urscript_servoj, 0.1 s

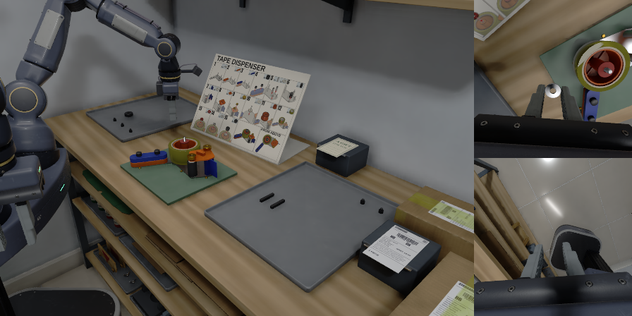R joints -67 17 -104 103 0 69 34, 336 -399 231, 0 0 -100, -94 -34 0, 30. L joints 24 24 15 96 -30 61 13, 456 335 129, -1 0 -100, 15 -99 0, 25. Torso joints 480. Base. Camera 664 -846 607, 0 88 -47, 100 0 0
servoj([-1.1724, 0.2919, -1.8200, 1.7999, 0.0042, 1.2002, 0.5939]) # right
rq_move(186) # right
servoj([0.4133, 0.4104, 0.2702, 1.6774, -0.5230, 1.0726, 0.2348]) # left
rq_move(198) # left
set_torso([0.480])
set_base([0.000, 0.000, 0.0000])

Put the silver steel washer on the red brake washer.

servoj([0.3034, 0.4788, 0.2779, 1.6345, -0.5420, 1.0926, 0.3547]) # left
rq_move(208) # left
set_base([0.000, 0.000, -0.0003])
